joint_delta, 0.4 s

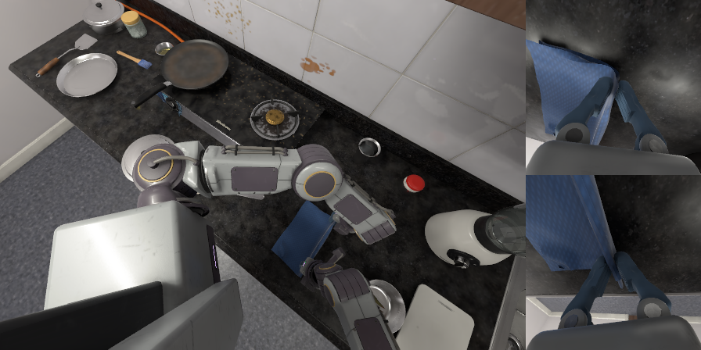R joints 91 6 60 99 53 -3 -38, 295 -15 37, -11 13 -99, 63 -76 -16, 3. L joints 94 -8 38 57 55 -33 20, 434 100 38, -12 13 -99, 63 -76 -17, 3. Torso joints 570. Base. Camera 173 54 737, 8 35 -93, 97 -23 0

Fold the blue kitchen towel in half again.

R487513484486479503473497 L467466471433491474495497 B500500500
